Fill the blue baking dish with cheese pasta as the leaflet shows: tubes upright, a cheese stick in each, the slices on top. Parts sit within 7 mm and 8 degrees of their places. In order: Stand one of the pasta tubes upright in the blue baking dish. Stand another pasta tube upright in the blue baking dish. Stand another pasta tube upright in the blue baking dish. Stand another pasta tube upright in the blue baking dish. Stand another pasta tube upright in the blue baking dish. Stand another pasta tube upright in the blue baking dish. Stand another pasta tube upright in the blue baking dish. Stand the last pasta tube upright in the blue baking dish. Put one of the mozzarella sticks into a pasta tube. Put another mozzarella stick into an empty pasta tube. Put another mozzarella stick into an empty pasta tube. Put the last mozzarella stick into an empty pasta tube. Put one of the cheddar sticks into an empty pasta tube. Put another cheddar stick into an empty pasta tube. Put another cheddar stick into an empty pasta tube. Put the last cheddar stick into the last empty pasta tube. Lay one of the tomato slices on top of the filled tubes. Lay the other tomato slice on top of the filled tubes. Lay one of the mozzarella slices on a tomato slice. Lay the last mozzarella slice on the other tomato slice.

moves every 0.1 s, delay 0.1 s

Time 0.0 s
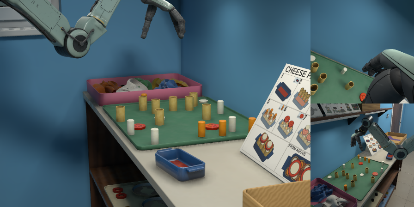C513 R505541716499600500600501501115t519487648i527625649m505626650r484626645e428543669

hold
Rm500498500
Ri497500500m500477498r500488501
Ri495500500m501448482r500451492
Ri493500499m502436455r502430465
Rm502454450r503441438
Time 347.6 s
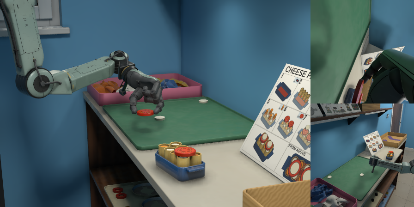C513 R490599652490550414599501489034t518519649i519591650m508554579r487551570e399572650

R509499459500496500500
R509499459500496500500
R509499458499496500500
R510500457499496499500
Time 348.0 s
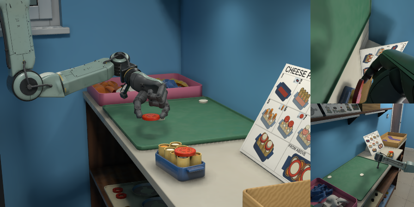C513 R495598634494550414600502494034t518519649i519590650m508554579r487551570e392573643

R510501459500496499500
R510503460500496500500
R511502460499495500500
R511501460499495499500
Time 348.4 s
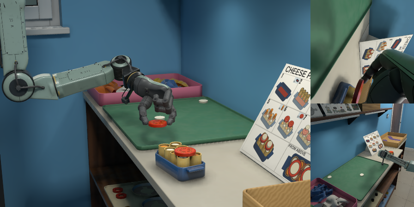C513 R500598615498550413600502499034t518519649i519590650m508554579r487551570e388573641

R511500460500496499500
R510500460500496500500
R510500463500496500500
R509500467500497500500
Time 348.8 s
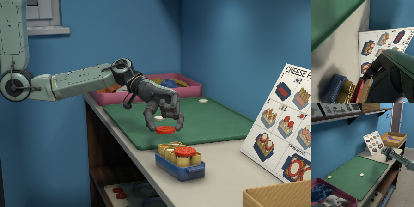C513 R505598597503550413600502505034t518519649i519590650m508554579r487551570e387573642

R507500471500497499500
R506501476500497499500
R504504483
R502507490500499500500
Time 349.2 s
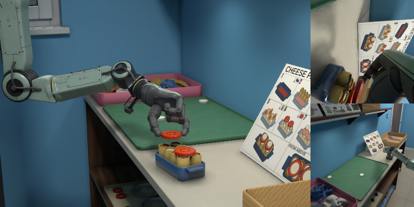C513 R509598585507550414600502509034t518519649i519590650m508554579r487551570e390573642

R501509496
R501509500
hold
hold
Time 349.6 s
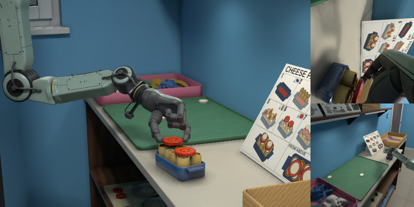C513 R509602584507550414600502510034t518519649i519590650m508554579r487551570e390573642

R500500500
R500501500
hold
hold
hold
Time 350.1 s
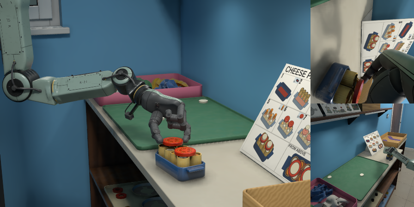C513 R509602584507550414600502510034t518519649i519590650m508554579r487551570e390573642

hold
R499502500
R499503500
R500503500
R500503500
R500502500
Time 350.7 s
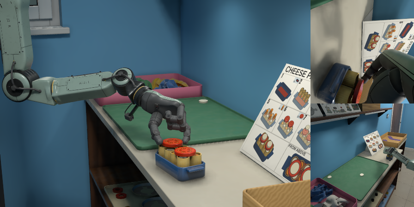C513 R509603584507550414600502510034t518519649i519590650m508554579r487551570e390573642

R499502500
hold
hold
R500501500
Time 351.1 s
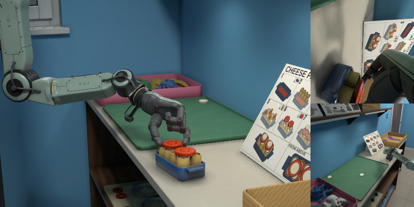C513 R509604584507550414600502510034t518519649i519590650m508554579r487551570e390573642

R500502500
R500502500
R500500500
hold
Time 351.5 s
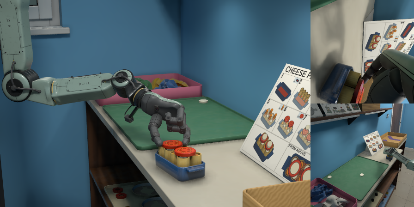C513 R509604584507550414600502510034t518519649i519590650m508554579r487551570e390573642

R500500500
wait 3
Rt499503500i501497500
Rt500499500i500499500
Ri500501500
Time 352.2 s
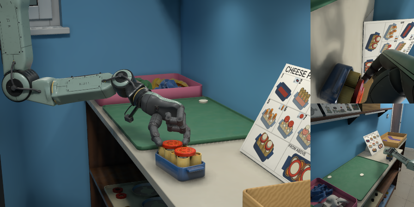C513 R509604584507550414600502510035t517518649i519591650m508554579r487551570e390573642

hold
Rt500499500i500501500
Ri500502500
Rt500495500i500506500m500500501
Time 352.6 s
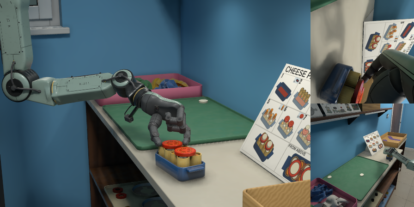C513 R509604584507550414600502510037t518517649i519592650m508554579r487551570e390573642

Rt501494500i501510500m500499505r500498505
Rt501496500i501510500m500500507r500499506
Rt502499500i501505500m500500507r500499507
Ri500499500m500500505r500499505
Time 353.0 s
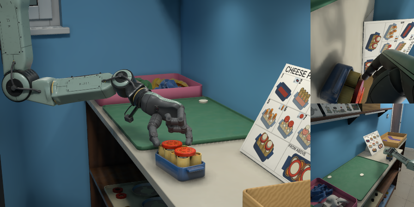C513 R509604584507550414600502510047t518512649i520602650m508553584r487549575e390573642

Rm499499504
hold
Rm500500501r500500501
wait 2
R500495500
